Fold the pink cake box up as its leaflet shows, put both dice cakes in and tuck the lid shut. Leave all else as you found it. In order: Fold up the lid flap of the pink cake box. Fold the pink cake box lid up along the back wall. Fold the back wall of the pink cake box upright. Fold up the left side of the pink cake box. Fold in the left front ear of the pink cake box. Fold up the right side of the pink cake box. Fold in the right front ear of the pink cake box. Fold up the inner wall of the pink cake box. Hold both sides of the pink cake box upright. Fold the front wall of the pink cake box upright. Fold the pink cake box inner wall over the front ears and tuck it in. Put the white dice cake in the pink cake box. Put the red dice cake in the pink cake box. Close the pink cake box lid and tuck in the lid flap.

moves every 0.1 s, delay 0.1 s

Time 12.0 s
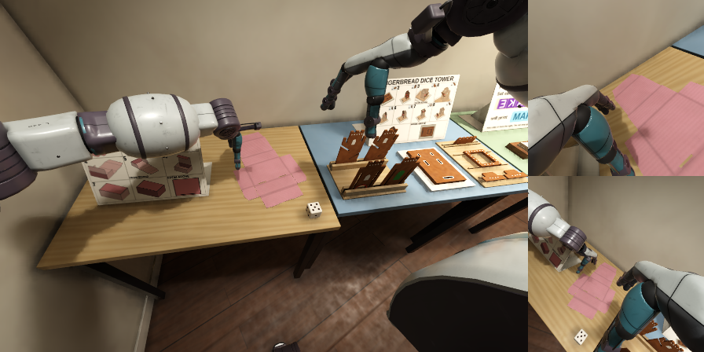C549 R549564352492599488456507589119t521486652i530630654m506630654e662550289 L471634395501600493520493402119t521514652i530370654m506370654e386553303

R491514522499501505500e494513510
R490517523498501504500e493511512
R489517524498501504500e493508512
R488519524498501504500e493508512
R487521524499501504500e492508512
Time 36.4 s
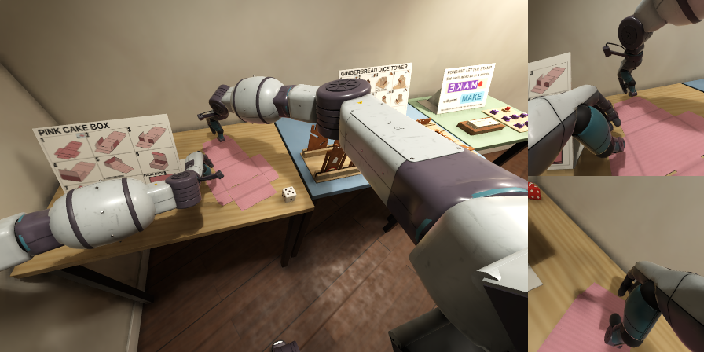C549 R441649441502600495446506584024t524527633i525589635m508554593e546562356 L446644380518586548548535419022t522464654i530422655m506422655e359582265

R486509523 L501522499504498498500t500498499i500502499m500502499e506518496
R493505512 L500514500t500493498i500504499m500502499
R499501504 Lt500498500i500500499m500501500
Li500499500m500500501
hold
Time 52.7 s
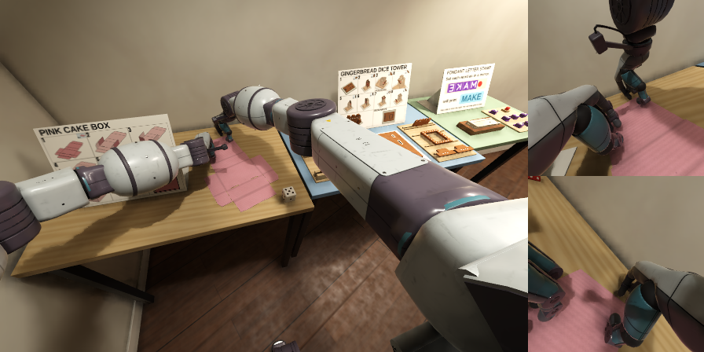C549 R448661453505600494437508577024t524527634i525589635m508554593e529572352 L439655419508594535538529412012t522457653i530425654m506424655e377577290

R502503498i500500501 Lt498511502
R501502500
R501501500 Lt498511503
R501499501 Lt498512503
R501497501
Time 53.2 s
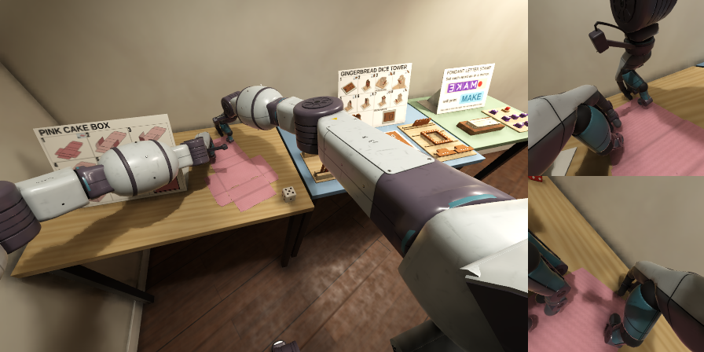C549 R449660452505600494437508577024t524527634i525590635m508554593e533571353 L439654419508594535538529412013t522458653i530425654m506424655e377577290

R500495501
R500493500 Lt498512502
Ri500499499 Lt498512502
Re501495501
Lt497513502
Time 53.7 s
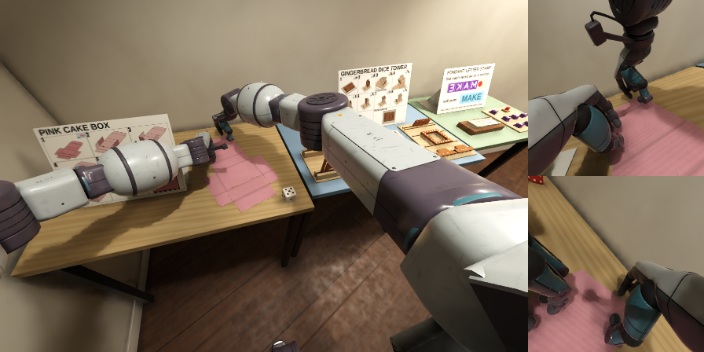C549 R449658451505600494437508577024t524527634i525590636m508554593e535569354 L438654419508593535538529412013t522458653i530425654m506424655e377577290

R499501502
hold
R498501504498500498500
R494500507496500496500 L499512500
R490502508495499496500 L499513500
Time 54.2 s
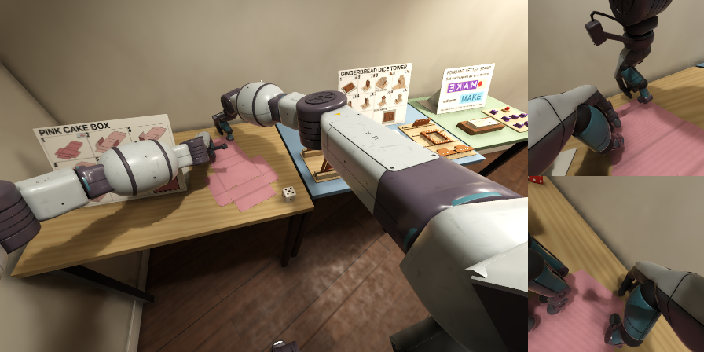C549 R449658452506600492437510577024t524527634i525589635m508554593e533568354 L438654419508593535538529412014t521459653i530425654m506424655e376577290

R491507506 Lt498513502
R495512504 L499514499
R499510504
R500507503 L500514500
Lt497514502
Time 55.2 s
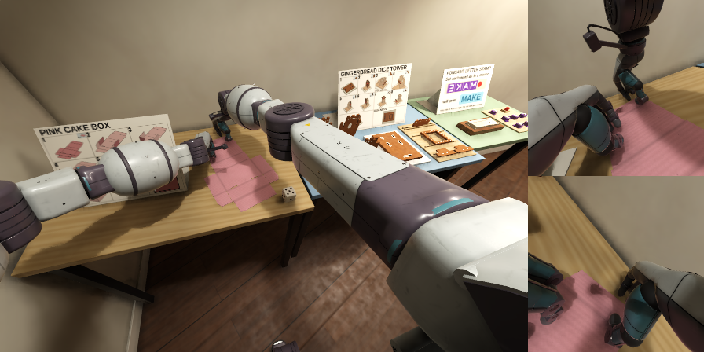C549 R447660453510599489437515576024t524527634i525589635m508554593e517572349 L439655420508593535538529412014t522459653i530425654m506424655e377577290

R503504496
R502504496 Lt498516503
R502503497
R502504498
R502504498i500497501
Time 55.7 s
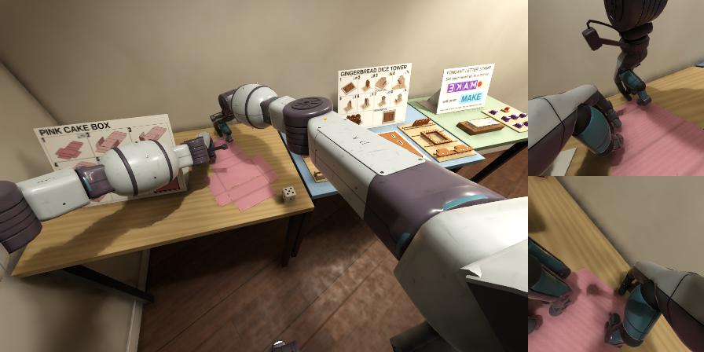C549 R448660451509599489437514576025t524527634i524592635m508554593e527570352 L439655420508593535538529412014t521459652i530425654m506424655e377577290

hold
Ri500495500
Ri501493500
Ri501493499
Ri501492499
Ri501491499
Ri501491498
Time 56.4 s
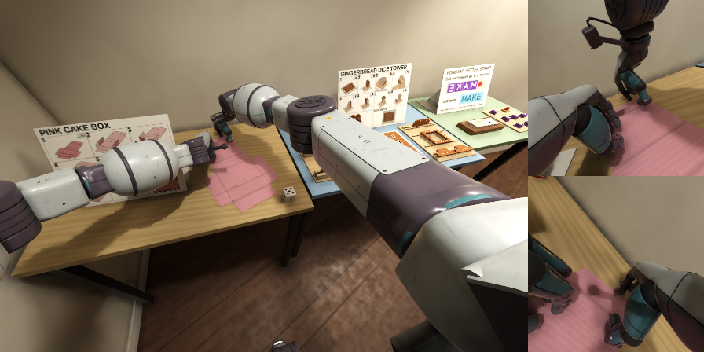C549 R449660450509599489437514576026t524527634i524593636m508554593e529570353 L439655420508594535538529412014t521459652i530425654m506424655e377577290

Ri501491498 Lt498515503
R501504499i501491498
R501503499
R501501499i501490498 Lt498514503
R500499500
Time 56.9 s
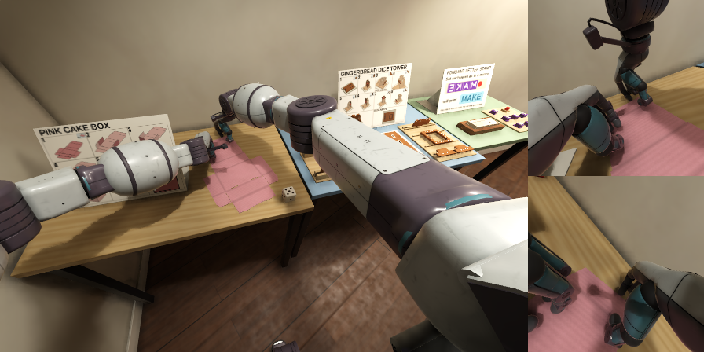C549 R449660450509599489437515577025t524527634i524591636m508554593e529570353 L439654419508594534538529412015t521460653i530425654m506424655e377577290

R500497500i502491497 Lt498513503
R499497499 Lt498512503
R499496498
R499496498i501493497
R500496497 Lt499512501
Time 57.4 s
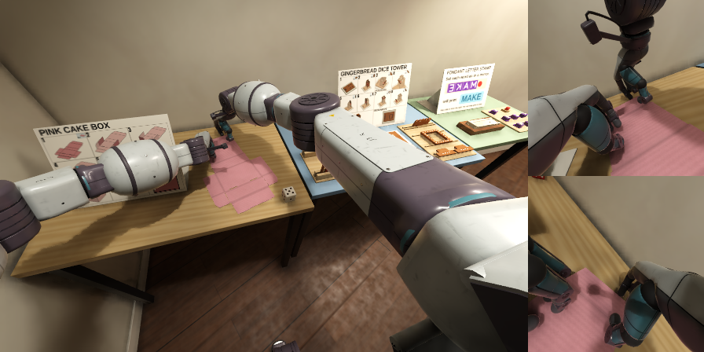C549 R449657450509599489437515577023t524527634i525589635m508554593e531568353 L439654419508594534538529412015t521460654i530425654m506424655e377577290

R501496496 Lt499512501
R501496496e510491504
R501498496i501495499e508492503
R500500498e505495502 Lt499511502
R500503499i500497500
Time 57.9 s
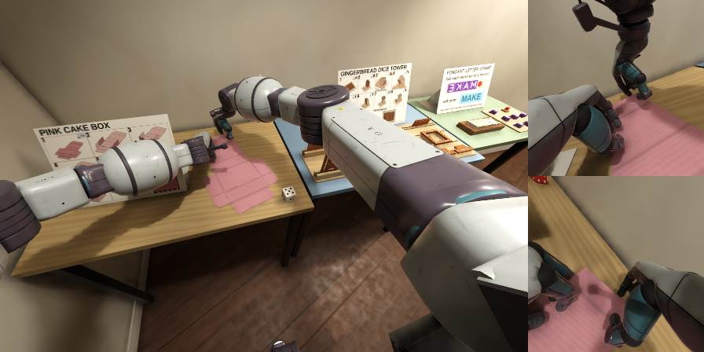C549 R450654449509599489437515576022t524527634i525586634m508554593e535565355 L438654420508594534538529412016t521461654i530425654m506424655e377577290

Ri500498500
Ri500498500 Lt499511501
Ri500499500
Ri500499500
Ri500499500 Lt498510502
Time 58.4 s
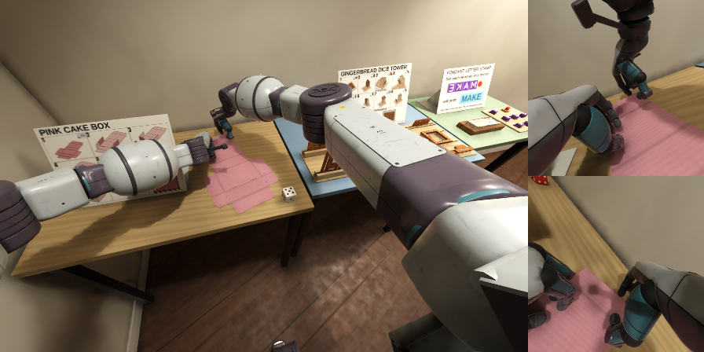C549 R450653448509599489437515576023t524527634i525587634m508554593e536564355 L439654419508594534538529412015t522460653i530425654m506424655e377577290

hold
hold
R500500499i500498500 Lt499509502
R502497497499501500500
R503495496i500498501
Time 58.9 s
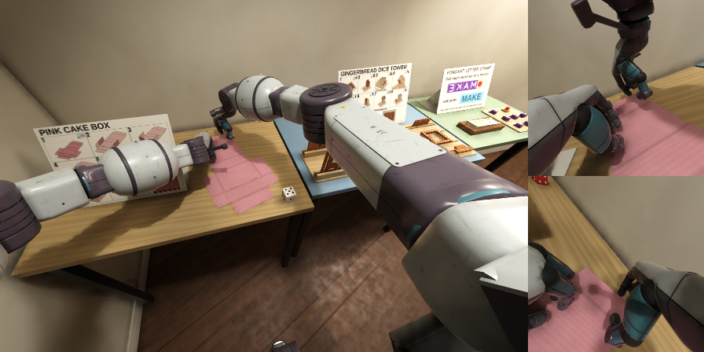C549 R450653448509599488437515576024t524527634i525589635m508554593e537564355 L439654419508594534538529412015t521460653i530425654m506424655e377577290

R504495494i500498500 Lt499508502
R504496493
R505498492
R505500492 Lt499508502
R505501491i500499500
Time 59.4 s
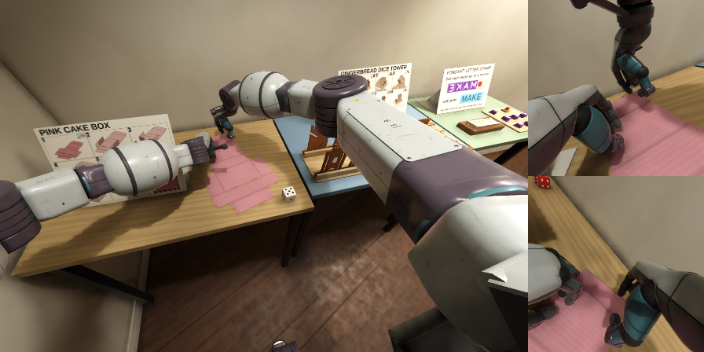C549 R452650444509599488438515577024t524527634i525589635m508554593e544560357 L439654419508594534538529412015t522460653i530425654m506424655e377577290

R505503492 Lt499507503
R504504492
R503505494
R502506497
R501505500i500501500
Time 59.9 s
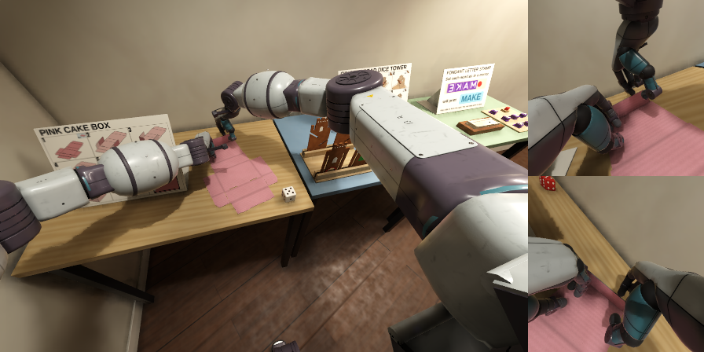C549 R455649440509599488438515577023t524527634i525588635m508554593e551558358 L439654419508594534538529412013t522459654i530425654m506424655e377577290

R499504502 Lt498509501
R496503509
R492503515
R490505519
R490506520 Lt499509501
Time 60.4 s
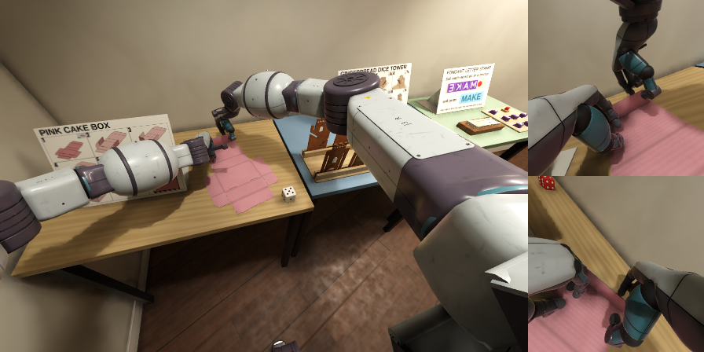C549 R454649441509599488438515577024t524527634i525589635m508554593e548560357 L439654419508594534538529412014t521459654i530425654m506424655e377577290

R490507520 Lt499509501
R490504519500500499500
R489494518499502498500
R489484516497503497500 Lt499509502
R492486510497503497500
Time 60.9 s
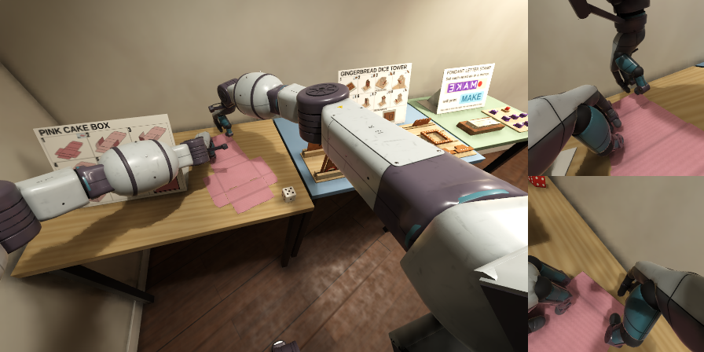C549 R449649450510599486439517577024t524527634i525589635m508554593e532564355 L439654419508594534538529412014t521459653i530425654m506424655e377577290

hold
hold
hold
hold
R499503503
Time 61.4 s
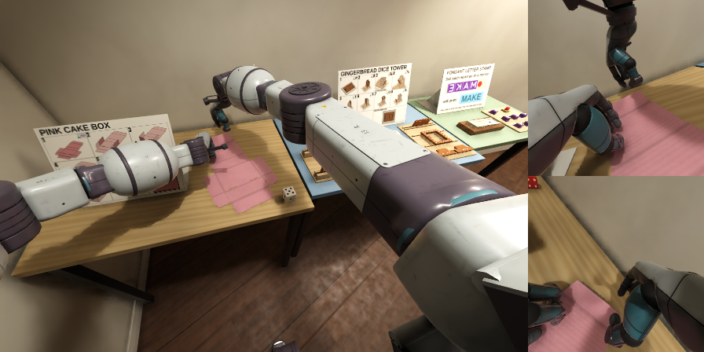C549 R447645452512598483441521578024t524527634i525589635m508554593e523562353 L439654419508594534538529412014t521459653i530425654m506424655e377577290

L498513501
R499503502 L498510501
L498506501e500500500
L499499501t498508502e498496500
L500492497e495495497
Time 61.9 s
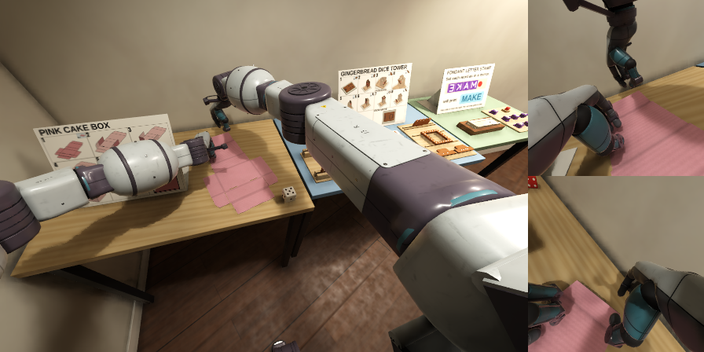C549 R447645452512598483441521578024t524527634i525589635m508554593e523562353 L439654419508594534538529412015t522460653i530425654m506424655e377576290

L502490479502500498500t498505501e485499486
R499500498 L505490461504500495500t500497500e476504474
R496498493499501499500 L507495450506500494500t501494499e473511466
R492497488498502498500 L508497449506500494500t501493499e475514465
R489495487497503498500 L507500450506499494500e477516464
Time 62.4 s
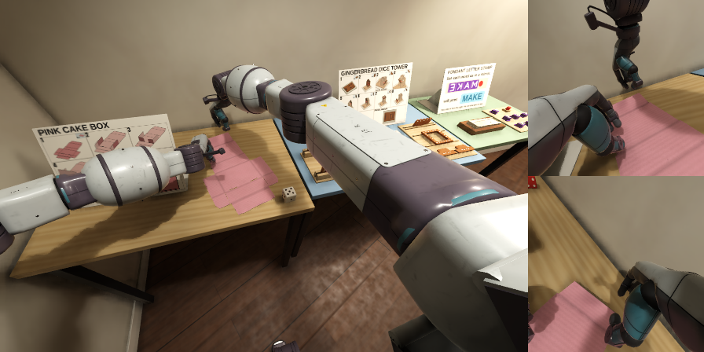C549 R447645451512598483442521578024t524527634i525589635m508554593e523562352 L440649407512591539540532414019t521464655i530425654m506424655e368577281

R489497487497503498500e496491501 L505503450506499493500t500498499e479517463
R488497487497503498500 L505506449506499493500e480519461
R488494486497503498500 L503506452507499494500e483518462
R489494485496504498500 L502511467504499496500
R489494486497504498500 L500516486502500498500
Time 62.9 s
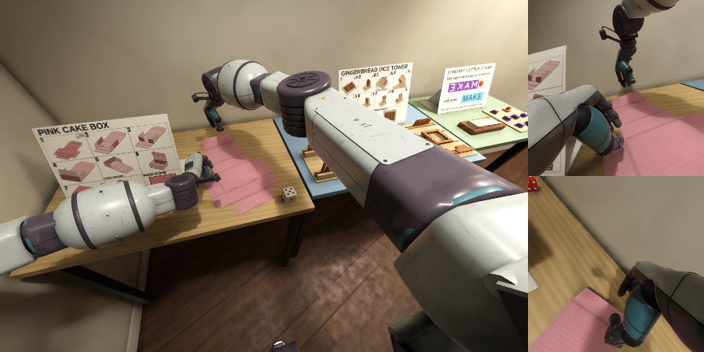C549 R442641444515596478447527580024t524527634i525589635m508554593e523557353 L444649382520584550545537419015t521460653i530425654m506424655e358585262

R489493488497503498500 L501515499
R489496488497503498500 L500514501
R488495487496503498500 L500510501
R489494488497503499500 L500508499
R493497492498502499500
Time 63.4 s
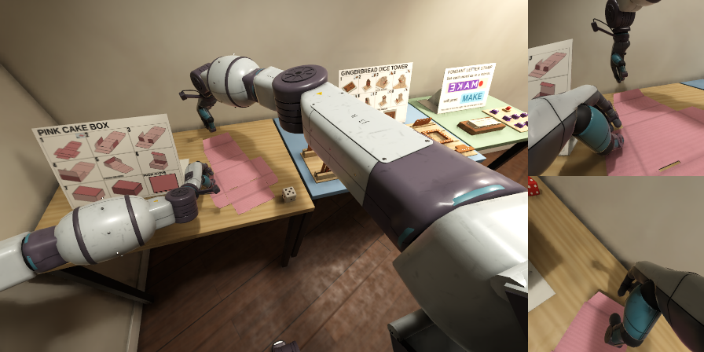C549 R436638437516595472453532582024t524527634i525589635m508554593e519554352 L444654379522583551546538419013t522458653i530425654m506424655e358589259

R498501498
Lt497505502
R500502501 Lt497506502
Lt497507502
Rt500499501i500501503m500500501 Lt496508502
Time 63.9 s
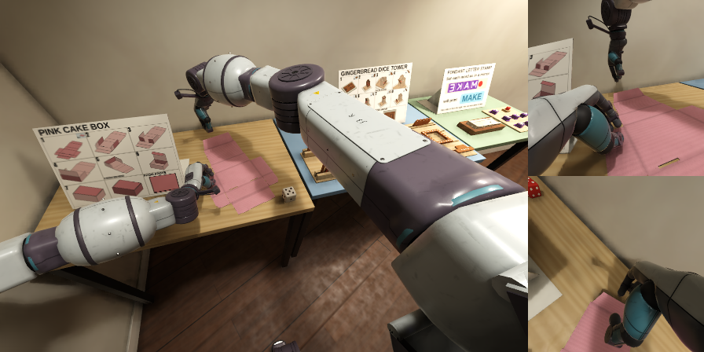C549 R434637435516594470454534582024t524527634i525589635m508554593e518554352 L444654379522583551546538419011t523456653i530425654m506424655e358589259

Rt501493509i499510512m499501514
Rt501481518i501525519m498513538 Lt496509502
Rt501467517i502532515m498548556 Lt495510502
Rt498468509i505526506m498572545
Ri505512501m499562523 Lt495511502
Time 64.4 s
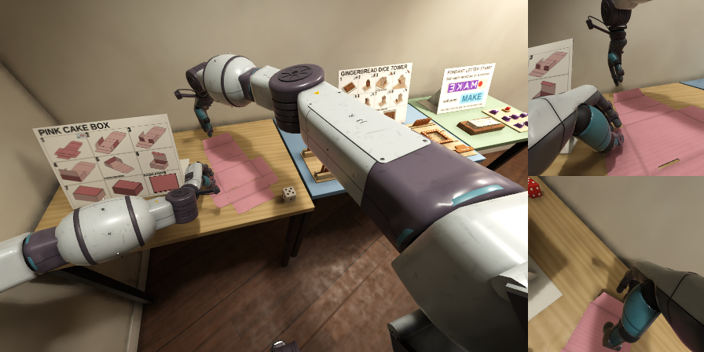C549 R434637435517594470454534582061t525509651i525614654m507567632e518554352 L444654379522583551546538419011t523456653i530425654m506424655e358589259

Rt497492499i503505499 Lt495512502
Rt498496499i501503499m500511499
Lt494513501
hold
R500503501t500508501i500493501m500497500 Lt494513502
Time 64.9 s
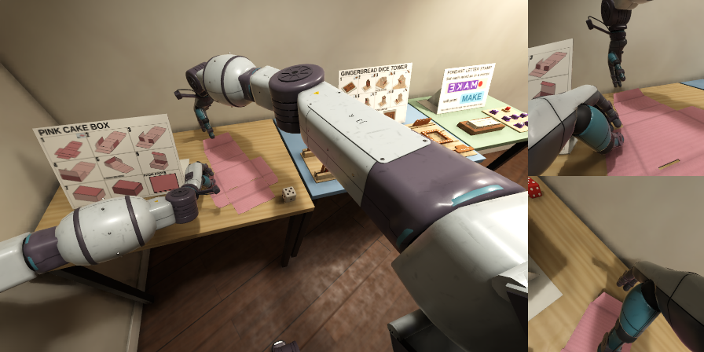C549 R434637435517594470454534582119t521487652i530629653m505629654e518554352 L444654379522583551546538420012t523457653i530425654m506424655e358589259

R500510502499500499500t500511501i500491501m500493500 Lt494513502
R499518502498500499500t500510501i500492501m500490500 Lt494514502
R499526500497500499500t500507500i500494500m500489500 L499507500499500500500t494514502
R501527499498500499500i500495500m500494500
R503524497t500503500i500499500m500499500
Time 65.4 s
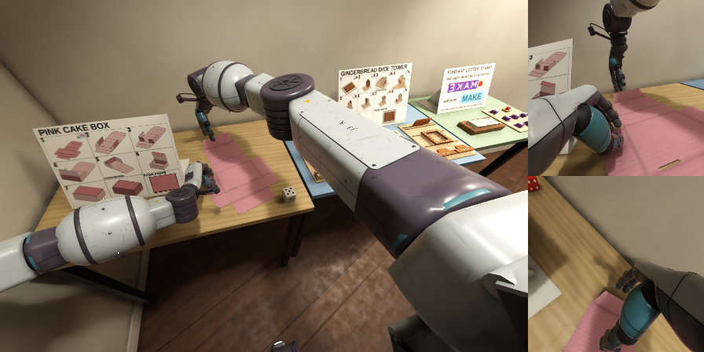C549 R434643435517593468455537581101t521498653i529619655m506620654e513559350 L444654379522583551546538419013t522458652i530425654m506424655e358589259

R504518494i500498500m500498500 Lt493514503
R505510492 Lt493515503
R505505491e520494508 Lt492515503
hold
L500508499
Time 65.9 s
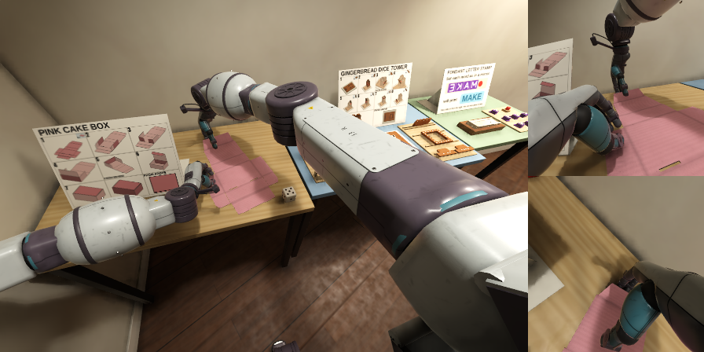C549 R436650432518593467455537581094t522501653i529615654m506616654e517561351 L443654380522583551546538419013t522459653i530425654m506424655e358589259

hold
Lt493516501
hold
hold
hold
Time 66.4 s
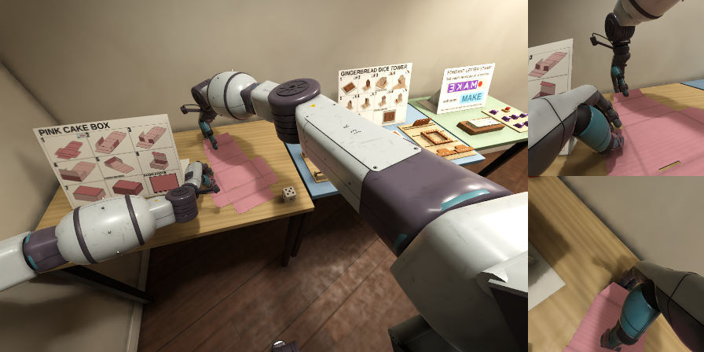C549 R436651431518593467455537581094t521501653i529615654m506616654e518561351 L444654380522583551546537419014t522459653i530425654m506424655e358589259

R500499501 Lt492516502
Lt492517502
hold
R500501500
hold
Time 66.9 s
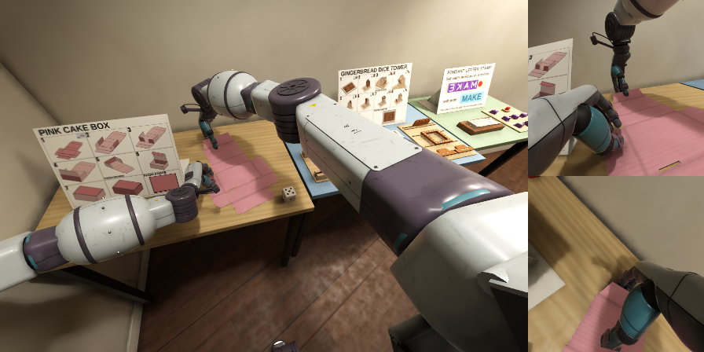C549 R437650431518593467455537581094t521501653i529615654m506616654e518561351 L444654380522583551546538419014t522459653i530425654m506424655e358589259

hold
R500501498
R501502493500499500500
R501502493
hold
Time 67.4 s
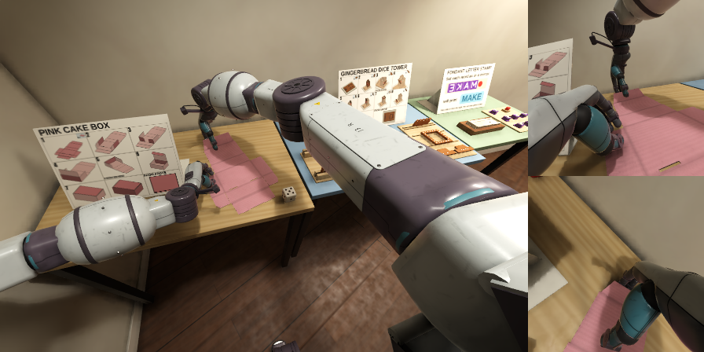C549 R437650429518593468454537581094t521501653i529615654m506616654e521560352 L444654380522583551546538419014t522459653i530425654m506424655e358589259

R500497499i501500500
R500492498
R501486497 Lt492517503
R503483497500500500500
R504478495
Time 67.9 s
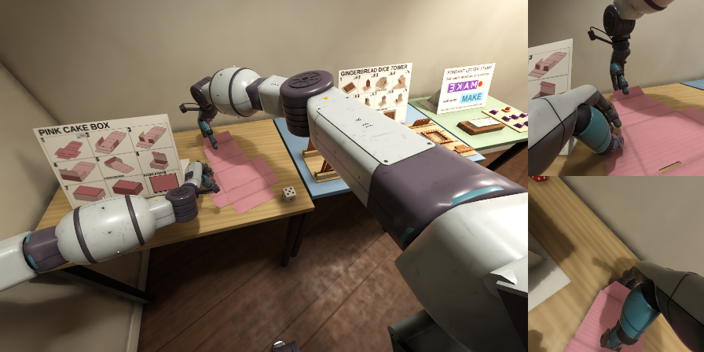C549 R438647428518593468454537581094t522501653i530615654m506616654e525558354 L444654380522583551546538420014t521459653i530425654m506424655e358589259

R504473493
R506469488500500501500e526475508
R508467484501500501500e530471508 Lt492517501
R511466480
R513466476
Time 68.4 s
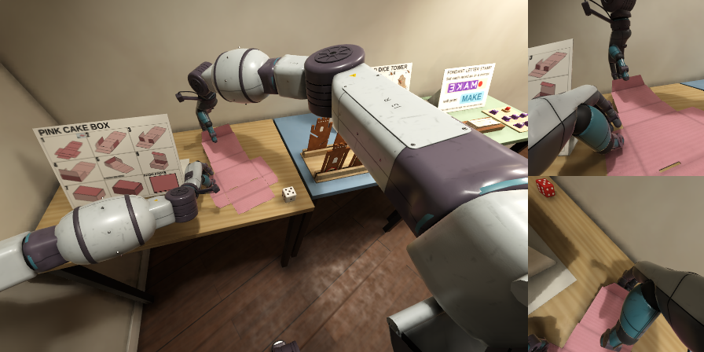C549 R441632422517594470454535581094t521501653i530616654m506616654e537547357 L444654380522583551546538419014t522459654i530425654m506424655e358589259

R515468473500500500500i499499500
R516471471e535475501
R517477469500500500500e535478499
R518481468500499501500m501499501e535481498
R520486467500499501500e536485497
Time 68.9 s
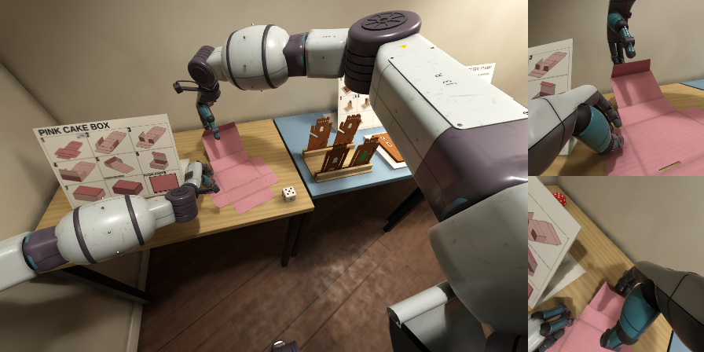C549 R449617408516595472453532582094t521501653i529615654m505616654e555534358 L444654380522583551546538419014t522459653i530425654m506424655e358589259

R521489466500500501500e535487496
R521494465500500501500m500498500e534491495
R521497464501500501500e531493495
R520501464501500501500e530495494
R519504465501500501500m500498500e527497494
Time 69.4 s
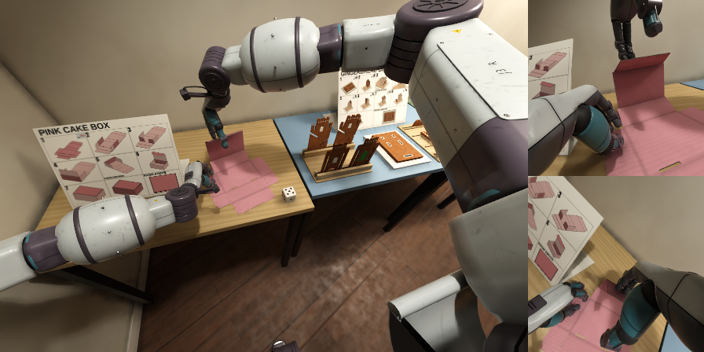C549 R460612390514596476452528583093t521501653i529615654m506615655e573527356 L444654380522583551546538419014t521459653i530425654m506424655e358589259

R519507467501500501500
R520512467501500501500
R520517467502500501500 Lt492516502
R519519469502500501500m500501500e520506495
R518524470502500501500e517508495
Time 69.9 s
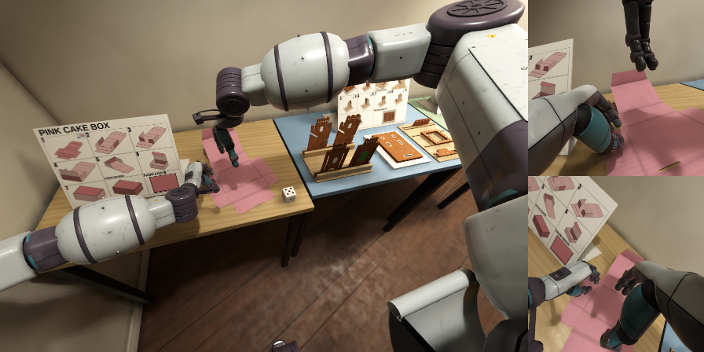C549 R469618373511597480451523584093t521501653i529615654m506614655e587529353 L444654380522583551546538419014t521459653i530425654m506424655e358589259

R516527472502500501500
R513529476502500501500 Lt492516502
R510530480501500501500
R508529485501500501500
R506526488502500501500e504513499
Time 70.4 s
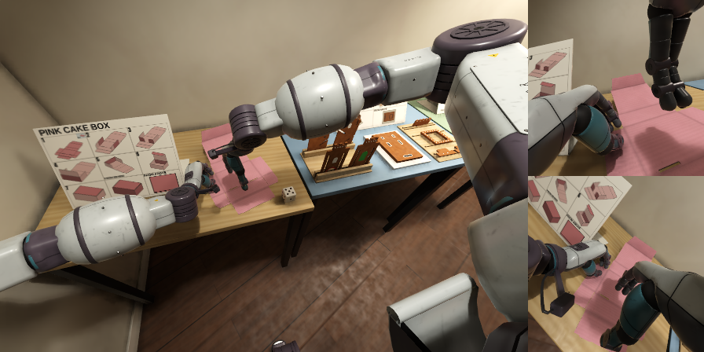C549 R476630361509598483451519585093t521501653i529615654m506615655e595535351 L444654380522583551546538420014t521459653i530425654m506424655e358589259

R503518492
R500507497
Lt493515501
hold
hold
hold
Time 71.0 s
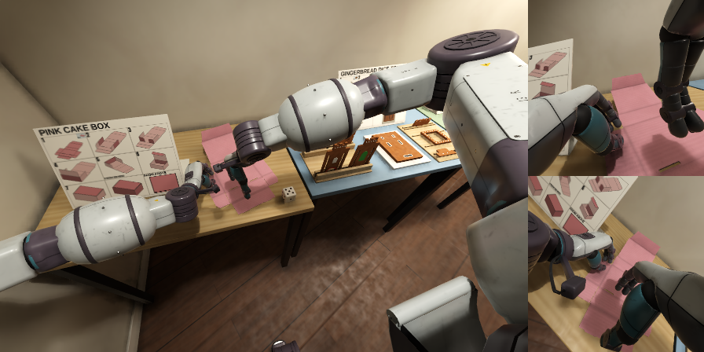C549 R478637357508599485451517585093t521501653i529615654m506615655e596539351 L444654380522583551546538419014t521459652i530425654m506424655e358589259

R491491517499500500500
R483482533498500499500 Lt493514502
R477475543497500498500e479482507
R477475541e477482507
R477475541498500499500e478485506
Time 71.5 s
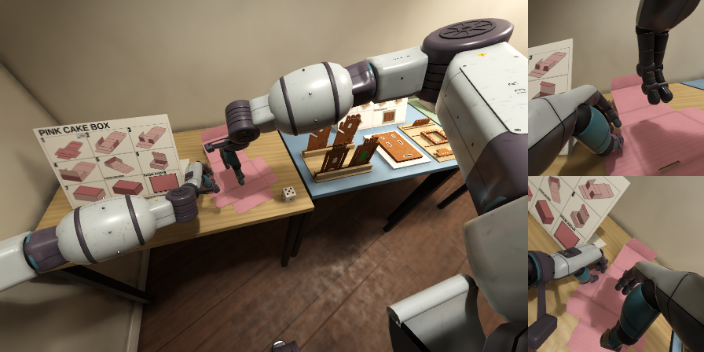C549 R471630370510598482451521585093t521501653i529615654m506615655e591536352 L444654380522583551546538419014t521459652i530425654m506424655e358589259

R478476542498500499500e477489506
R478478544498500499500e473491506
R476482543498500499500e470494507 Lt493513503
R474486544498500498500e466497507
R473490545497500498500e461502507
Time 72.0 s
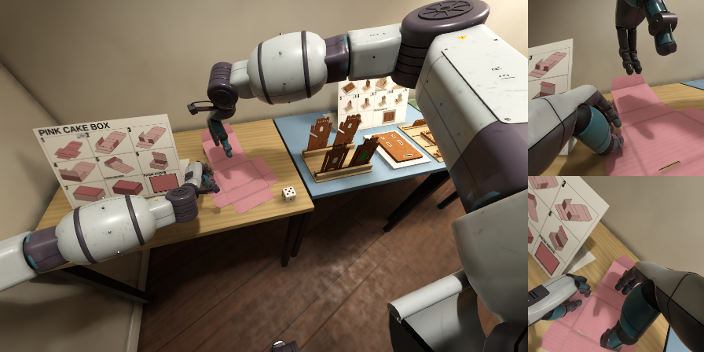C549 R460618390512597478452525584093t521501653i529615654m506615655e577530355 L444654380522583551546538419014t521459653i530425654m506424655e358589259

R472494546497500498500e460505505
R473496546497500499500e456508505
R473499545498500498500e454509503
R474501545498500498500e450511502
R474505546498500498500e445515499 Lt493515501
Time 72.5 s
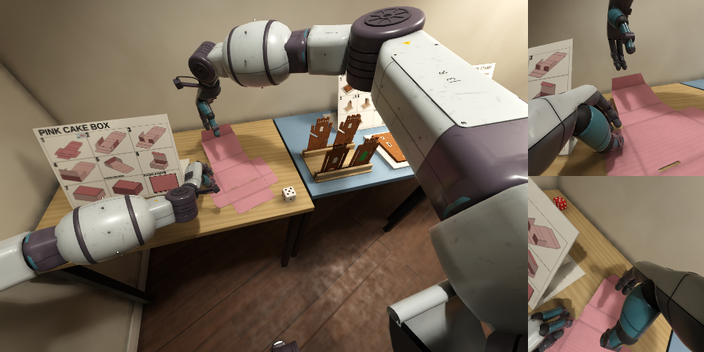C549 R446615412516595472452533582093t521501653i529615654m506615655e555532358 L444654380522583551546537419013t521458654i530425654m506424655e358589259

R475513545498500498500e440521496
R481526534498500498500e449526494
R488538520499501498500e461529493
R496547508497501497500e469531493
R500546502495500497500e472529492 Lt493515502
